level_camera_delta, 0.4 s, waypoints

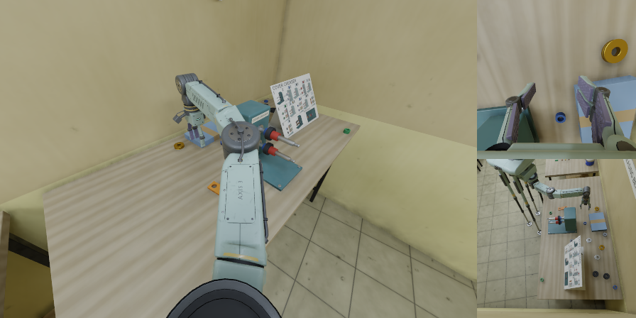R -189 414 633, 0 100 0, -62 0 79, 74. Base. Head -12 40. Camera 507, 0 64 76, 100 0 0

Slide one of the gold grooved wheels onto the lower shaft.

R500500500 B516480522
